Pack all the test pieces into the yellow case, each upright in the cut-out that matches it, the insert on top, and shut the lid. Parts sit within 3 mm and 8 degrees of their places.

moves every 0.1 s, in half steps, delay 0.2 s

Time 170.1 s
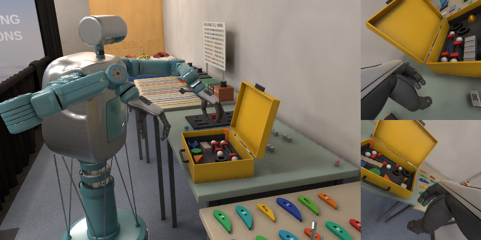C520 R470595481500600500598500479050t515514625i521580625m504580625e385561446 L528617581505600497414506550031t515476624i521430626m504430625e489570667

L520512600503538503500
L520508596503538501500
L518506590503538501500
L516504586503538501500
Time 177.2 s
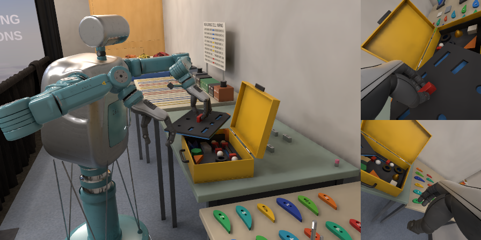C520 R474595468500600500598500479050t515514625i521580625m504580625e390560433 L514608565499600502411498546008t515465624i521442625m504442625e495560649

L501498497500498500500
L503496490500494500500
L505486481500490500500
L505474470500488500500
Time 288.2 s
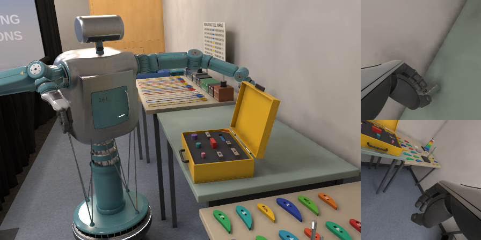C520 R388595507500600500566500425016t515531625i522562626m504562625e300560529 L601633652499600500403499523020t515472624i521437626m504436625e514563684

L500502500t500496500i500501499m500505500
Lt500501500m500503500
Lt500494498i500506498m500502499
Lt501488496i499510497m500503497
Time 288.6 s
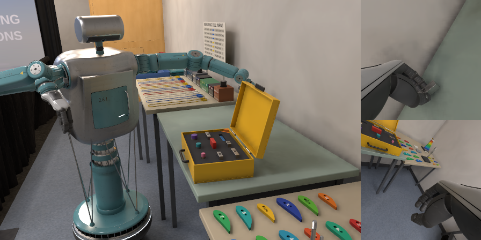C520 R388594507500600500566500425016t515531625i522562626m504562625e300560529 L602634652500600500403500522012t515468625i521442626m504441626e514564684

Lt501483494i499512496m500504497
Lt501484495
Lt501485495
hold
L500496500
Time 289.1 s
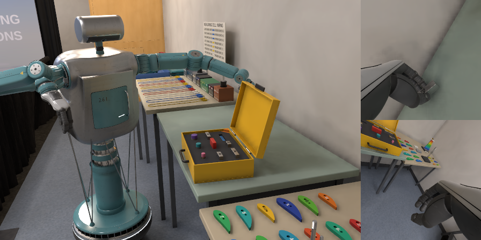C520 R388595507500600500566500425016t515531625i522562626m504562625e300560529 L601634652500600500403500522009t515467624i521443625m504442625e514564684

L499490498
L495480493
L488468487499498498500
L478458479498496496500
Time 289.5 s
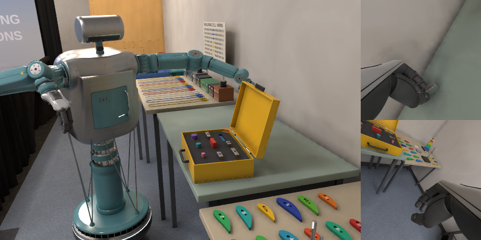C520 R388595507500600500566500425016t515531625i522562626m504562625e300560529 L601634652500600500403500522009t515467624i521443625m504442625e514564684

L467454466500494496500
L453456450500492496500
L441460436500488494500
L435466427500486494500
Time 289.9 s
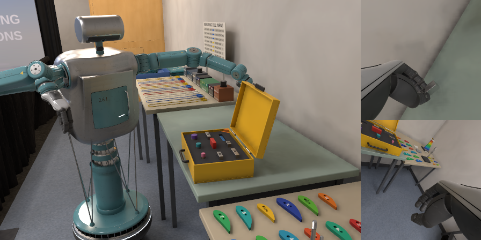C520 R388594507500600500566500425016t515531625i522562626m504562625e300560529 L598627649501600500402501520009t515467624i521443625m504442625e512560690

L433470422498484496500
L434476419499484498500
L434480419500484500500
L433482417501484502500
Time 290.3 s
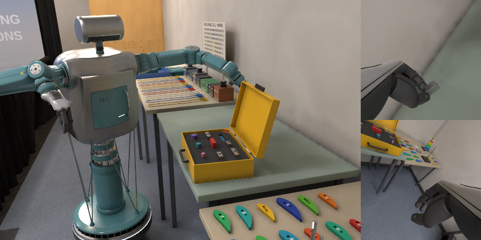C520 R388594507500600500566500425016t515531625i522562626m504562625e300560529 L584619633506600500401506510009t515467624i521443625m504442625e512557692

L435484416501484502500
L435486414500484500500e513478432
L435490416500486500500e511476422
L435490416500486500500
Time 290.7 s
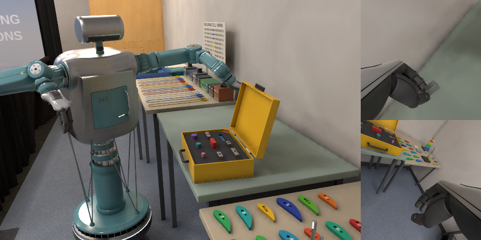C520 R388594507500600500566500425016t515531625i522562626m504562625e300560529 L572615618507600501400507500009t515467624i521443625m504442625e514555682

L437492416500488500500
L436494414500490500500
L436496414502490499500e492490406
L437498411502492499500e486492402
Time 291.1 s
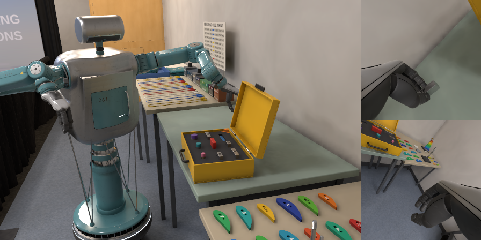C520 R388595507500600500566500425016t515531625i522562626m504562625e300560528 L557613597507600501401507488009t515467624i521443625m504442625e516551665

L439500410501494497500e479496403
L446502410e474502405
L452498405500498496500e465504404
L459498405502500495500e457510401
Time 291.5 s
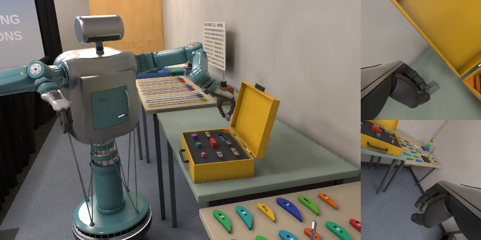C520 R388595507500600500566500425016t515531625i522562626m504562625e300560528 L543613579508600503402509482009t515467624i521443625m504442625e513550645

L468496401502504495500e450512404
L480494404502506495500
L491494415500508496500
L500502431500508496500
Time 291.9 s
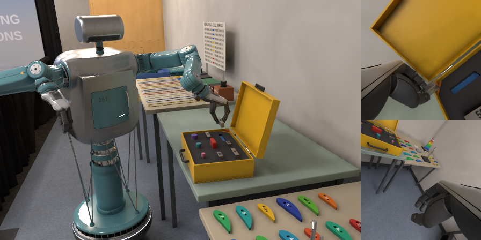C520 R388595507500600500566500425016t515531625i522562626m504562625e300560529 L535613559511599504402512482009t515467624i521443625m504442625e504552624

L504510446500506496500
L505516465501504497500
L505516485
L503510497499502498500
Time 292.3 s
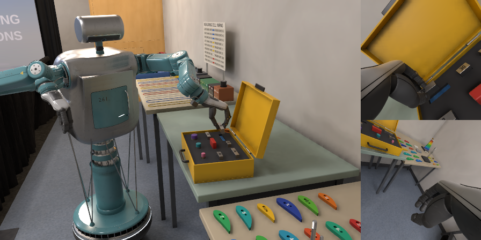C520 R388595507500600500566500425016t515531625i522562626m504562625e300560529 L533613543514599505402514487009t515467624i521443625m504442625e493557610

Lt503485495m501505498
L500500500
hold
hold
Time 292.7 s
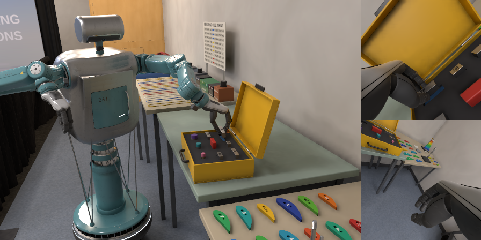C520 R388594507500600500566500425016t515531625i522562626m504562625e300560529 L534615541515599505402515488009t515467624i521443625m504442625e491559608

L500508500498496496500
L500516500497494493500
L500516500498496494500
L500510500
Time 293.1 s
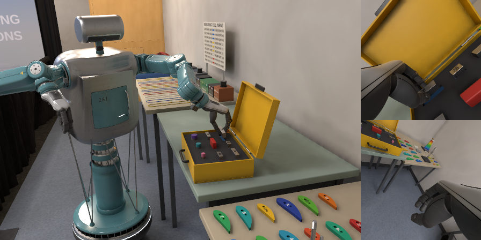C520 R388595507500600500566500425016t515531625i522562626m504562625e300560529 L534616541515599505402515488009t516467624i521443625m504442625e491559607

L500504496
L501502491
L500500494496500500500
L497502499493500499500
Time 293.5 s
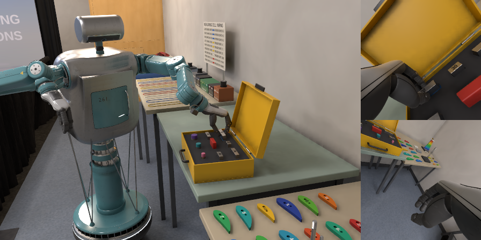C520 R388594507500600500566500425016t515531625i522562626m504562625e300560529 L534619541518598504403518485009t516467624i521443625m504442625e490561606

L494500502
L493500503498500501500
L496500502499500509500
L503502501499500518500
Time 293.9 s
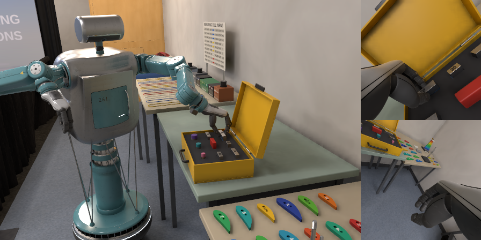C520 R388594507500600500566500425016t515531625i522562626m504562625e300560529 L534619540519598501403518484009t516467624i521443625m504442625e491561607

L505504502498500522500
L505504502498500520500
L504504500497500514500
L504504500
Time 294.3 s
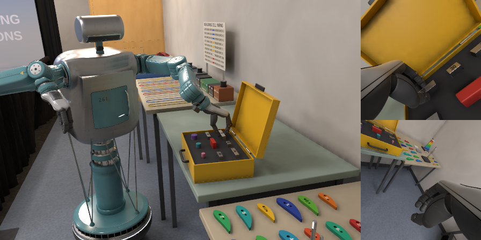C520 R388594507500600500566500425016t515531625i522562626m504562625e300560529 L534619540509600500402509484009t516467624i521443625m504442625e492561608

L503502501
hold
hold
hold
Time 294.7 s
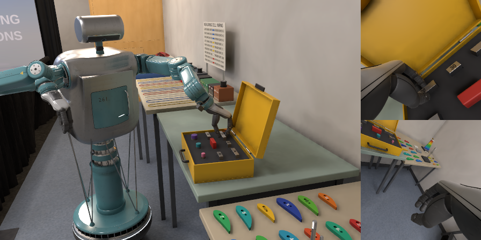C520 R388595507500600500566500425016t515531625i522562626m504562625e300560529 L534621541502600499401502484009t516467624i521443625m504442625e492562608

L500502500t501488497i499508498m500503499
Lt500496499i500503499m500501499
Lt500501500i500500499m500499500
Lt500502500i500499500m500499500
Lt500502500i500499500m500499500
